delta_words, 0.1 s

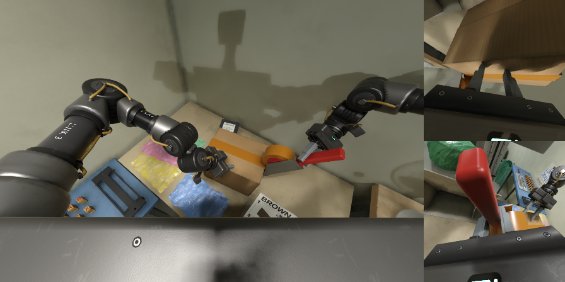R 316 436 214, -65 46 -60, -74 -57 36, 22. L 67 541 259, 59 74 33, -49 0 87, 40. Base. Head 0 56. Camera 785, 0 83 56, 100 0 0

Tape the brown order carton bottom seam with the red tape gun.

R right 8 up 46 away 6 tipnear 4 cw 3 tipright 2 close 22 L down 7 tipnear 1 tipleft 1 open 1 B500500500 E501500
